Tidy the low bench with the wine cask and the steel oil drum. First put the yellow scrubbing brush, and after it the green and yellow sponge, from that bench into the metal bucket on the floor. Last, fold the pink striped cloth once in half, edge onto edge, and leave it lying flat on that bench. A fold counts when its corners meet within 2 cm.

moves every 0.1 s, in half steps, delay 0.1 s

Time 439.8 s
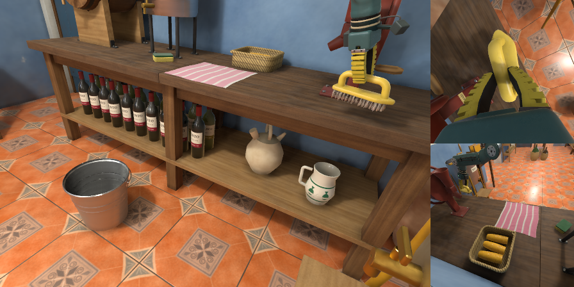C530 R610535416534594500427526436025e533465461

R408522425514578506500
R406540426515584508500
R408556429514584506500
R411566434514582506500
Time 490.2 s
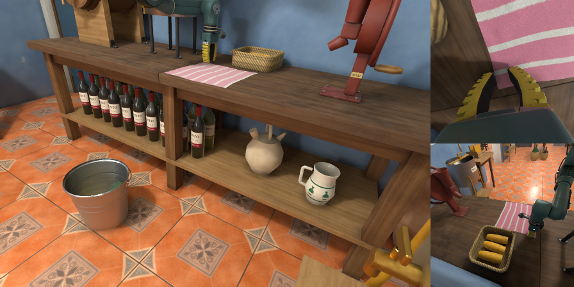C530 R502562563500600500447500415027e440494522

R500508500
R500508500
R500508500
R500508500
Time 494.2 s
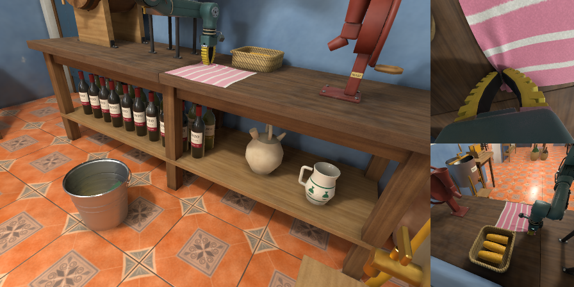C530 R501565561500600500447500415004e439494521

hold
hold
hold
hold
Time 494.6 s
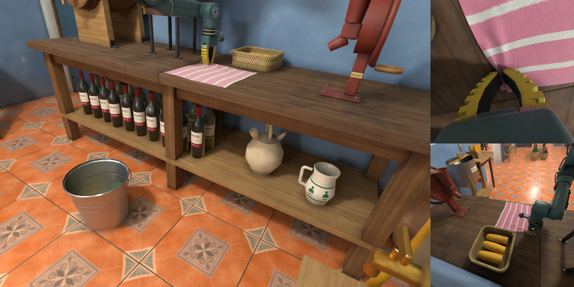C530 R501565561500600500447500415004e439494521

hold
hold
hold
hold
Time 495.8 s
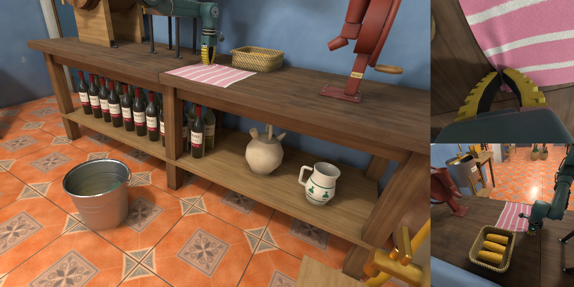C530 R501565561500600500447500415004e439494521

hold
hold
hold
hold
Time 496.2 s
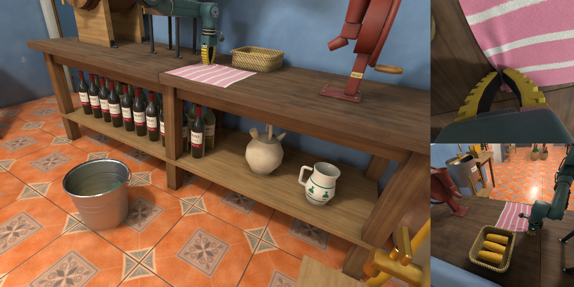C530 R501565561500600500447500415004e439494521

hold
hold
hold
hold
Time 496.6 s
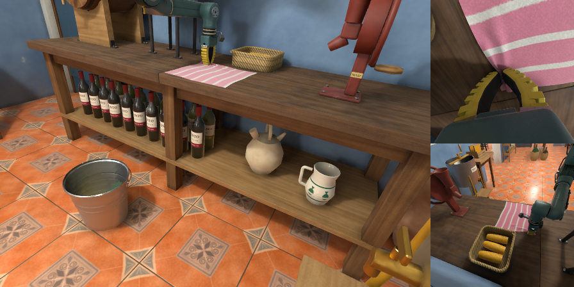C530 R501565561500600500447500415004e439494521

hold
hold
hold
hold
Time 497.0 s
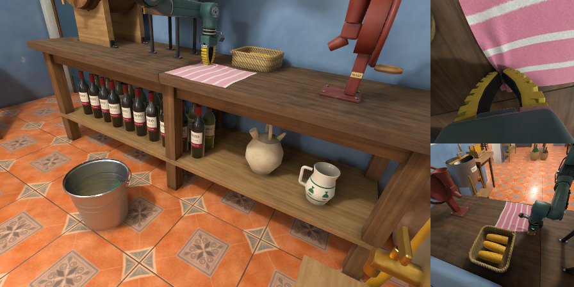C530 R501565561500600500447500415004e439494521

hold
hold
hold
hold
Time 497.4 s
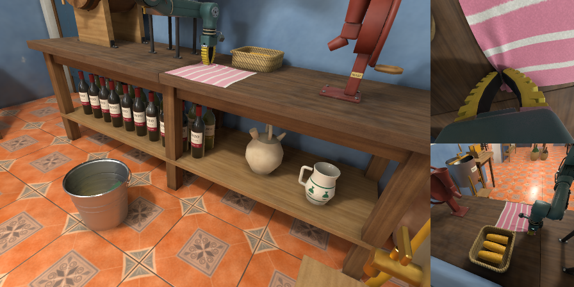C530 R501565561500600500447500415004e439494521

hold
hold
R498500499
R495488492
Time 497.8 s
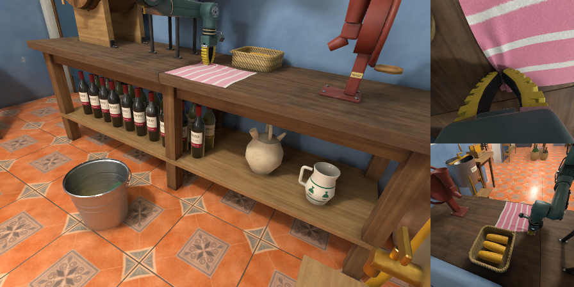C530 R501565561500600500447500415004e439494521

R490474486503500499500
R484456476504500498500
R478444467507500497500
R474442462509500494495
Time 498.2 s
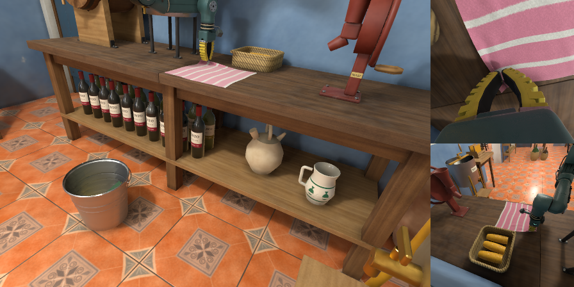C530 R499559558501600502447502415004e435494517

R472446461511500493500
R476458466510500495500
R490478482
hold
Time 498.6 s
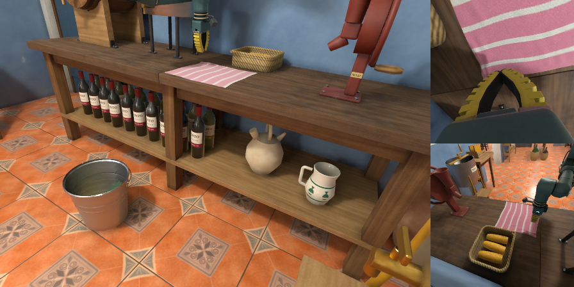C530 R493548550506599510447512416000e424491508

hold
hold
R502504504499500502513
R507508511497500501525
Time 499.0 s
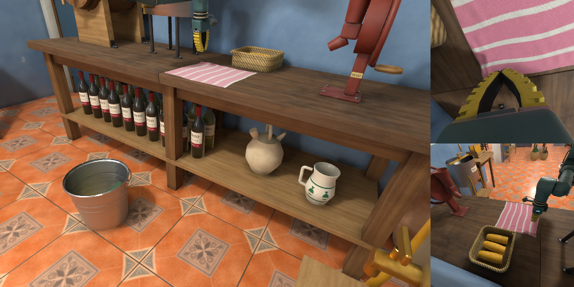C530 R493547550506599510447511416000e424491507

R512514519496500502500
R516518524493500503526
R523524531492500505500
R524528534492500505500
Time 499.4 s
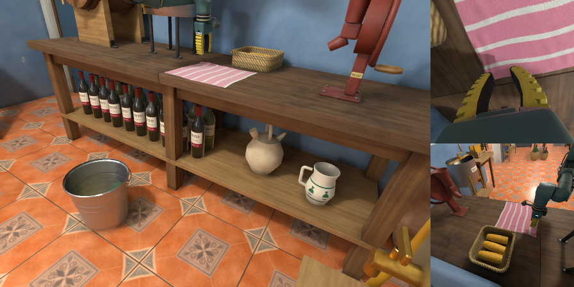C530 R496551554504600506447507416036e428492511

R524532534492500505500
R520534529493500503500
R516536524496500502500
R509536515
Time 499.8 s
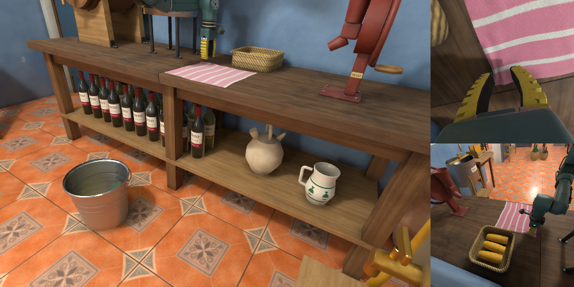C530 R501558561500600500447501415036e437493519

R505530508
R501524503
R499516502
R502510501
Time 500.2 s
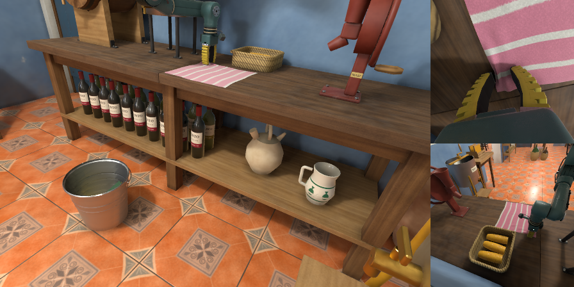C530 R502564563500600500447500415036e440494522

hold
R498506499500500500491
R498506496
R494506494501500498485
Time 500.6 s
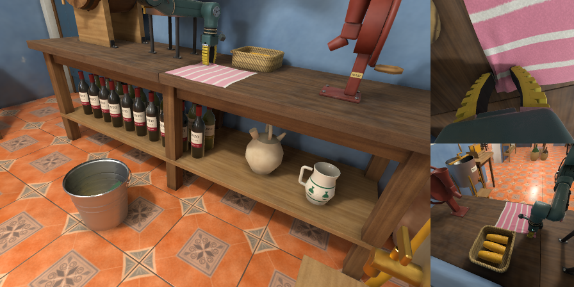C530 R502564563499600500447499415035e440494522

R494506491
R494504491501500498490
R494504491
R494504491500500500492
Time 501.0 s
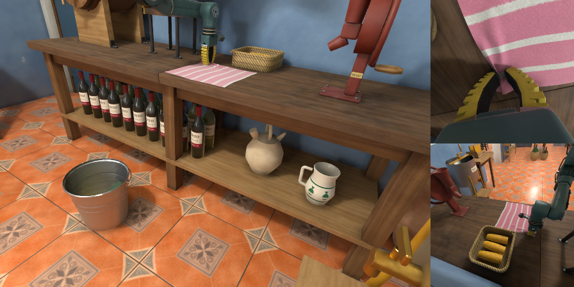C530 R501565561500600500447500415014e439494521

R494504491
R494502491
R495502492500500500497
hold
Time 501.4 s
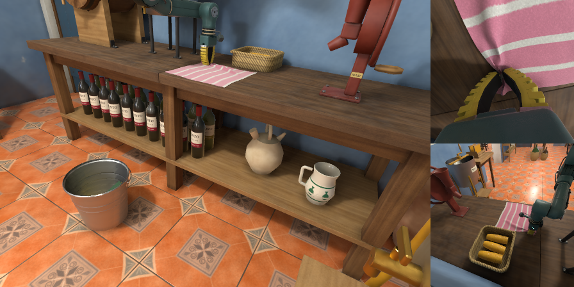C530 R500565560500600500447500415004e438494520

R498502499500500500505
R498502499
R498502499500500500495
hold
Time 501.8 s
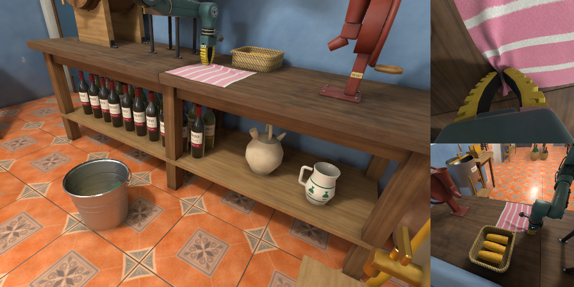C530 R500565560500600500447500415006e438494519

hold
hold
hold
hold
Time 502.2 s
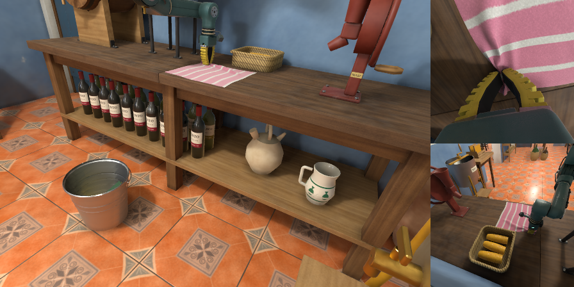C530 R500565560500600500447500415001e438494519

hold
hold
hold
hold
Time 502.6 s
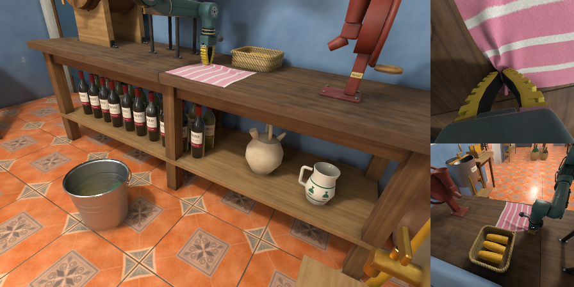C530 R500565560500600500447500415001e438494519

hold
hold
hold
hold
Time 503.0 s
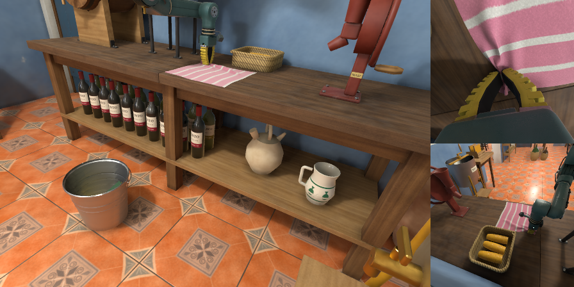C530 R500565560500600500447500415001e438494519

hold
hold
hold
hold
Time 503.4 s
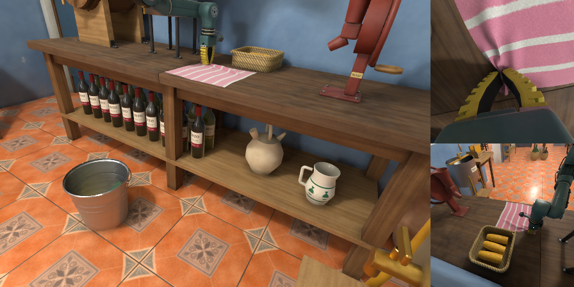C530 R500565560500600500447500415001e438494519

hold
hold
hold
hold
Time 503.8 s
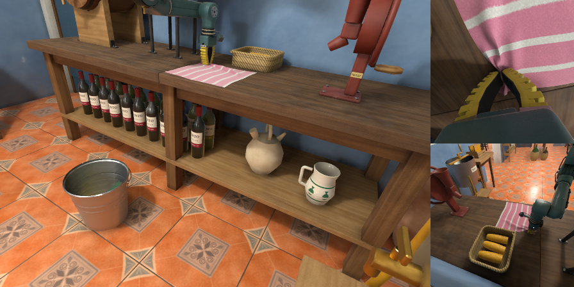C530 R500565560500600500447500415001e438494519

hold
hold
hold
hold
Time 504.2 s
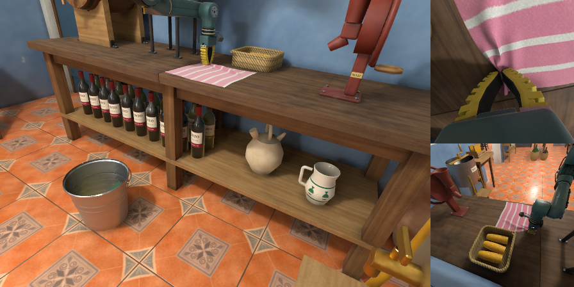C530 R500565560500600500447500415001e438494519

hold
hold
hold
hold
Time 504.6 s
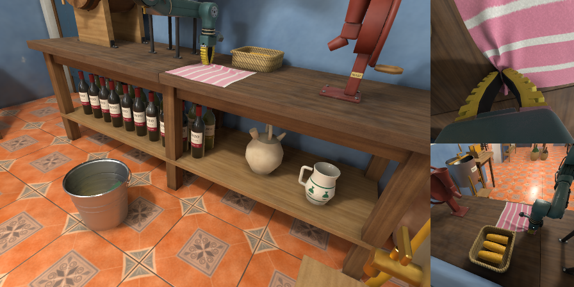C530 R500565560500600500447500415001e438494519

hold
hold
hold
hold
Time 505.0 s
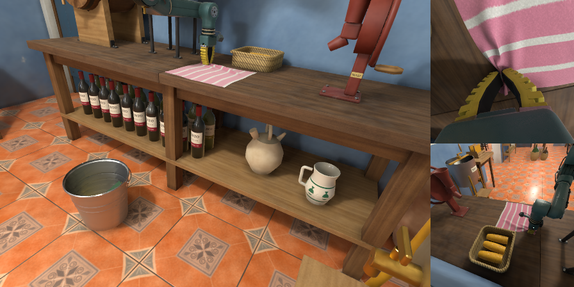C530 R500565560500600500447500415001e438494519

hold
hold
hold
hold
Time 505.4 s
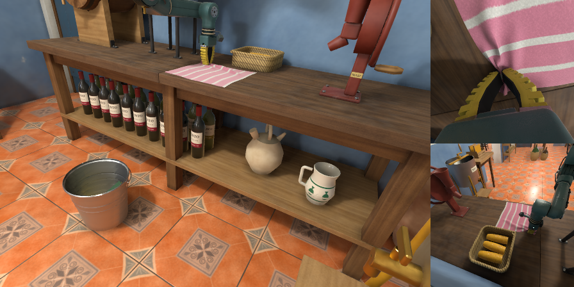C530 R500565560500600500447500415001e438494519

hold
hold
hold
hold
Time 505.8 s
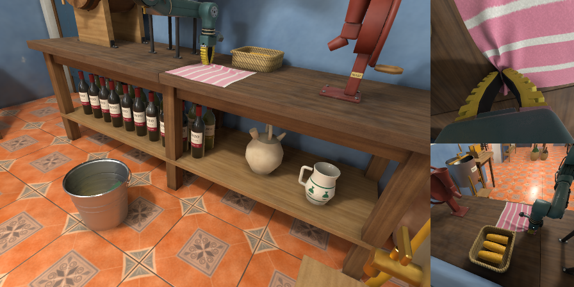C530 R500565560500600500447500415001e438494519

R495490492
R491474485503500499500
R484456476506500499500
R477446469507500497500
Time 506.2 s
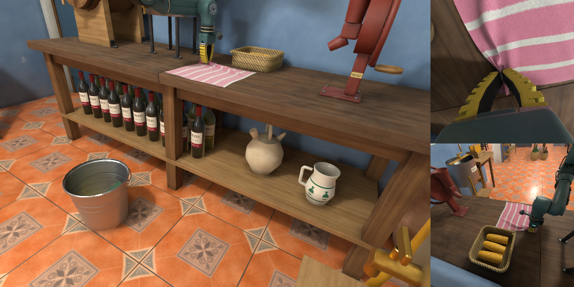C530 R498561557501600501447502415001e436494518

R476444464509500494500
R472446461510500495500
R473448460513500494500
R472450459515500491500
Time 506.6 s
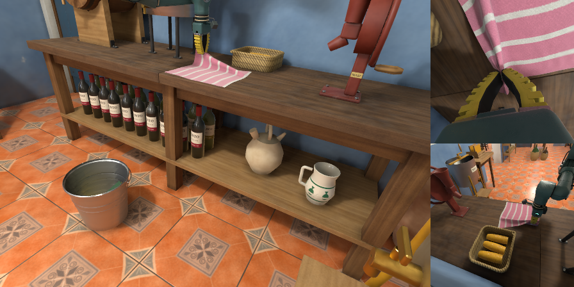C530 R493549550505599509447510416001e426491509

R466454455516500489500
R466458453519500488500
R465470450519502488500
R464484449520502487500
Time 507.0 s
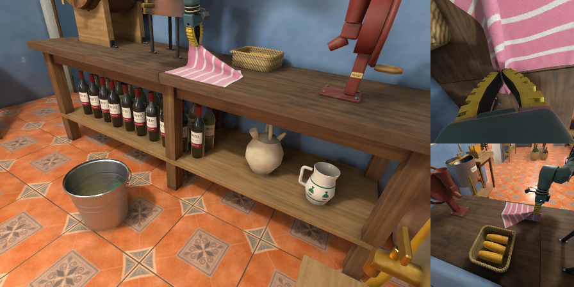C530 R486539540513597522448526418001e410485501

R462502451519500488500
R466516455518500490500
R472526461515502491500
R476528466513502491500
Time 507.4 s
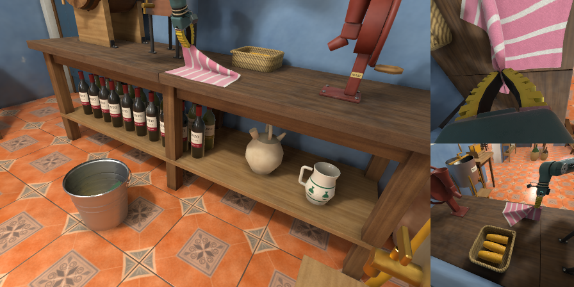C530 R478540530522591535451541424001e392477510

R477528469510500492500
R480528471509500494500
R480528471510500495500
R482526472510500495500
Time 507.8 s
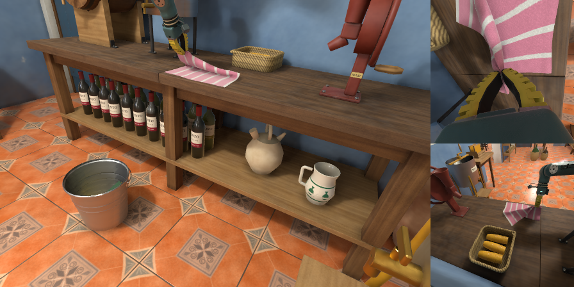C530 R473547523527586543453550428001e392477533

R484522476508500495500
R487516483504500498500
R495508490
R498502496500500500500
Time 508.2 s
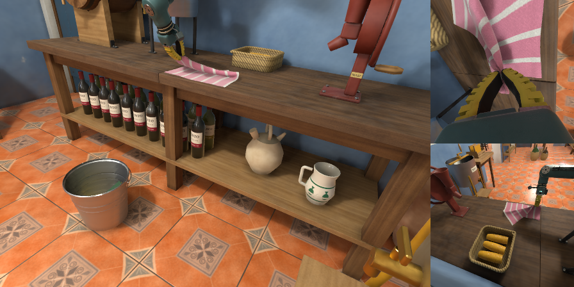C530 R470551519531583547455556431001e404481546

hold
R500500500
hold
hold
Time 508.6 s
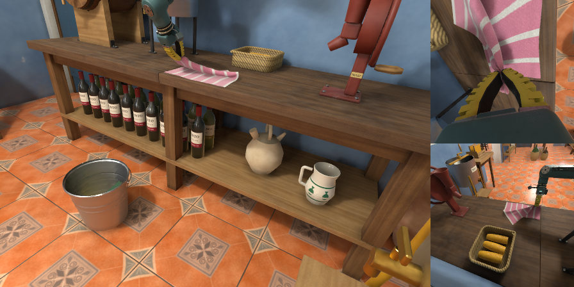C530 R470551519531583547455556431001e405481547

hold
hold
hold
hold
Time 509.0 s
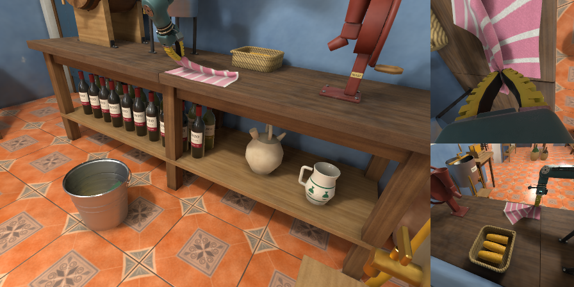C530 R470551519531583547455556431001e405481547

hold
hold
hold
hold
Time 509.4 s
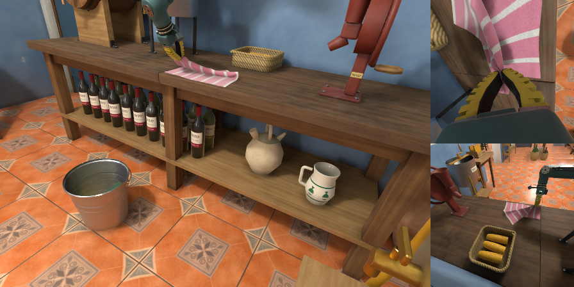C530 R470551519531583547455556431001e405481547

hold
hold
hold
hold
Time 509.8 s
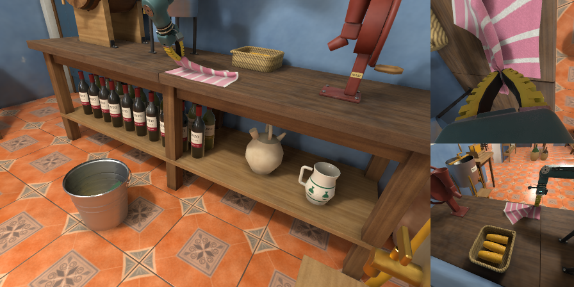C530 R470551519531583547455556431001e405481547

hold
hold
hold
hold
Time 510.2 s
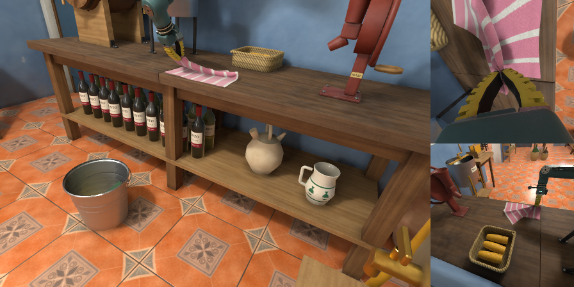C530 R470551519531583547455556431001e405481547

hold
hold
hold
hold
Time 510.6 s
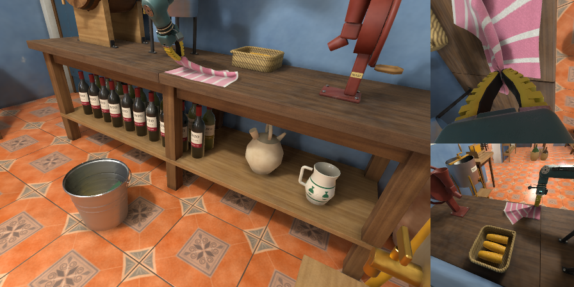C530 R470551519531583547455556431001e405481547

hold
hold
hold
hold
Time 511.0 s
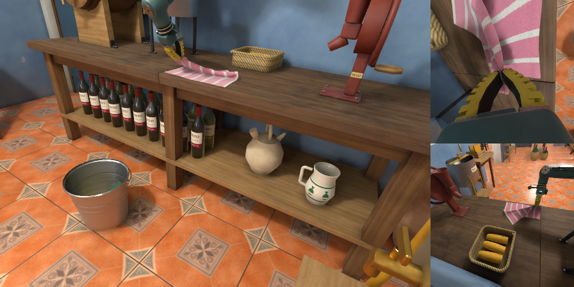C530 R470551519531583547455556431001e405481547

hold
hold
hold
hold
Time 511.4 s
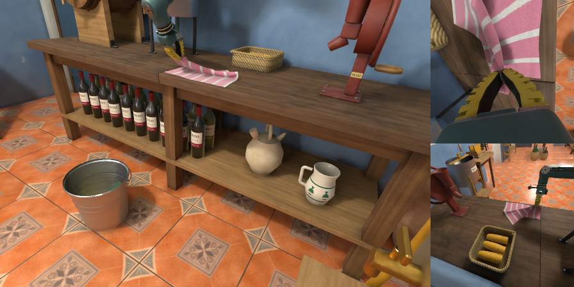C530 R470551519531583547455556431001e405481547

hold
hold
hold
hold
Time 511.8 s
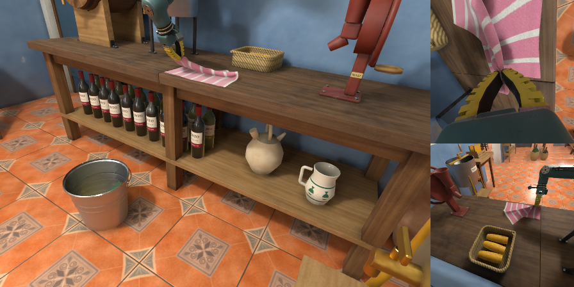C530 R470551519531583547455556431001e405481547

hold
hold
hold
hold
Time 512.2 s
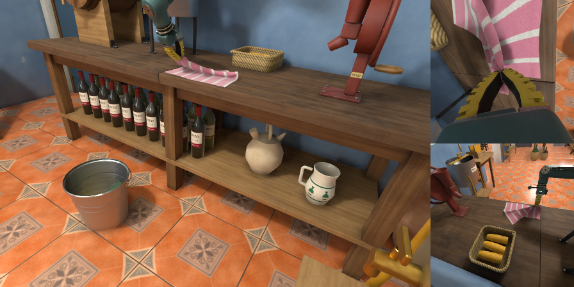C530 R470551519531583547455556431001e405481547

hold
hold
hold
hold
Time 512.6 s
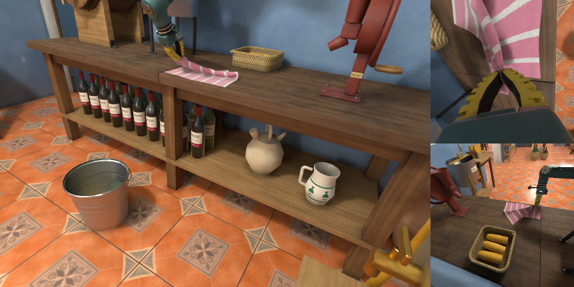C530 R470551519531583547455556431001e405481547

hold
hold
hold
hold
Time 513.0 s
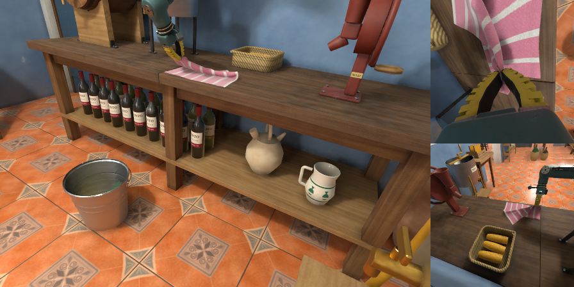C530 R470551519531583547455556431001e405481547

hold
hold
hold
hold
